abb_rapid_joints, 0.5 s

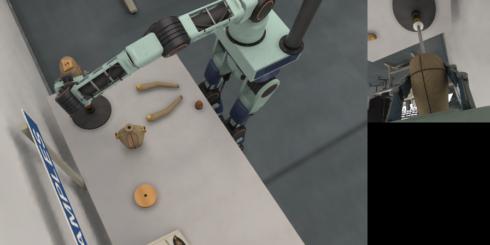R joints -13 71 -24 50 -26 73 111, 671 -168 277, -11 -74 -67, 99 -14 0, 82. Torso joints 455. Base. Camera 645 615 1344, -21 -36 -91, -88 48 1
MoveAbsJ [-12.9,71.3,-23.6,49.6,-25.8,73.1,111.4], vmax, fine, tool0;
g_MoveTo 82.2;
Set_torso [454.7];
Set_base [0.0,0.0,0.0];

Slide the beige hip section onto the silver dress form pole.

MoveAbsJ [-12.7,72.7,-23.6,49.1,-25.7,72.5,112.1], vmax, fine, tool0;
g_MoveTo 69.7;
Set_base [-0.1,-0.1,0.0];
